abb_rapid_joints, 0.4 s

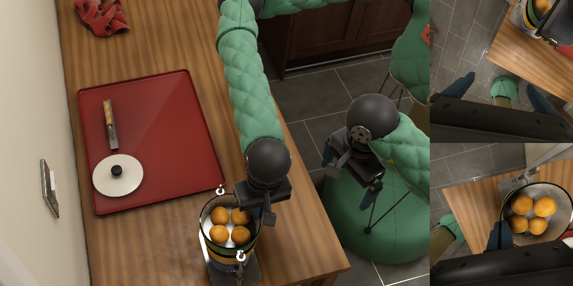R joints 97 11 -90 78 -84 93 -8, 847 138 177, 1 -1 -100, 97 -26 1, 3. L joints 85 46 -60 112 96 -116 66, 694 217 287, 0 0 -100, 0 -100 0, 110. Torso joints 589. Camera 1200 533 1153, -31 -50 -81, -86 52 0
T_ROB_R: MoveAbsJ [97.3,11.0,-90.1,77.9,-84.3,92.6,-8.1], vmax, fine, tool0;
T_ROB_R: g_MoveTo 3.4;
T_ROB_L: MoveAbsJ [84.7,46.0,-59.6,112.0,96.3,-116.0,66.4], vmax, fine, tool0;
T_ROB_L: g_MoveTo 110.0;
Set_torso [589.2];

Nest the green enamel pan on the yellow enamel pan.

T_ROB_R: MoveAbsJ [97.0,11.0,-90.4,78.2,-84.8,92.2,-8.0], vmax, fine, tool0;
T_ROB_R: g_MoveTo 0.0;
